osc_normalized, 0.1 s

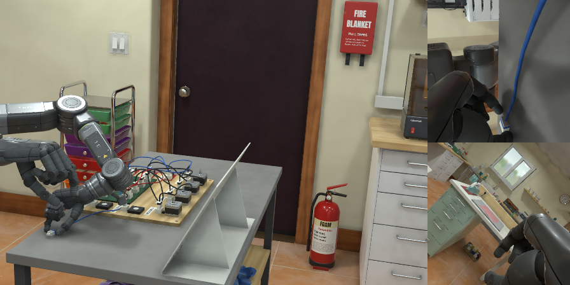R 596 -355 1150, 55 0 -84, 81 25 53, 10, tips 15 29 124, 15 65 125, 6 43 74, -10 40 66, -21 39 59. L 382 101 872, -27 -70 -66, 94 -35 0, 14, tips 14 -26 124, 15 -67 125, 6 -43 74, -10 -40 66, -21 -39 59. Base. Camera 962 -1250 1498, -12 96 -25, 99 13 5

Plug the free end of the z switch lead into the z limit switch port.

[0.000, 0.000, 0.000, 0.000, 0.000, 0.000, 0.78, 0.000, 0.000, 0.000, 0.000, 0.000, 0.000, 0.000, 0.000, 0.000, 0.000, 0.000, 0.000, 0.000, 0.000, 0.000, 0.002, -0.002, 0.001, 0.000, 0.000, 0.000, 0.79, -0.002, -0.017, 0.000, 0.003, 0.016, 0.000, 0.000, 0.000, 0.000, 0.000, 0.000, 0.000, 0.000, 0.000, 0.000, 0.000, 0.000, 0.000]
